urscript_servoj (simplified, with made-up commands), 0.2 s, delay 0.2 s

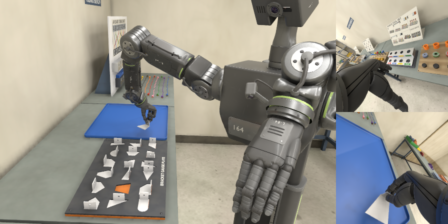R joints -31 120 -84 98 -24 28 -60, -62 -631 67, 0 0 -100, -100 10 0, 0, tips 13 32 104, 20 43 105, 6 44 104, -8 34 52, -17 33 47. L joints 141 40 -121 125 87 -66 82, 459 116 324, 0 0 -100, -100 0 0, 81, tips 13 10 103, 18 -89 104, 3 -90 105, -11 -90 102, -24 -88 86. Torso joints 762. Base. Camera 797 218 571, -72 -60 -35, -65 76 4
right: servoj([-0.5377, 2.1001, -1.4629, 1.7130, -0.4189, 0.4898, -1.0493])
right: rq_move(255)
right: set_thumb([0.013, 0.032, 0.104])
right: set_index([0.020, 0.043, 0.105])
right: set_middle([0.006, 0.044, 0.104])
right: set_ring([-0.008, 0.034, 0.052])
right: set_little([-0.017, 0.033, 0.047])
left: servoj([2.4681, 0.7028, -2.1129, 2.1802, 1.5154, -1.1544, 1.4396])
left: rq_move(0)
left: set_thumb([0.013, 0.010, 0.103])
left: set_index([0.018, -0.089, 0.104])
left: set_middle([0.003, -0.090, 0.105])
left: set_ring([-0.011, -0.090, 0.102])
left: set_little([-0.024, -0.088, 0.086])
set_torso([0.762])
set_base([0.000, 0.000, 0.0000])

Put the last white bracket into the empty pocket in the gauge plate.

right: servoj([-0.6699, 2.2987, -1.2821, 1.9027, -0.5774, 0.3349, -1.0421])
right: rq_move(253)
right: set_thumb([0.015, 0.045, 0.100])
right: set_index([0.018, 0.036, 0.102])
right: set_middle([0.005, 0.038, 0.102])
right: set_ring([-0.008, 0.034, 0.049])
right: set_little([-0.018, 0.034, 0.044])
left: servoj([2.4684, 0.7019, -2.1121, 2.1806, 1.5160, -1.1546, 1.4408])
set_base([0.000, 0.000, 0.0002])
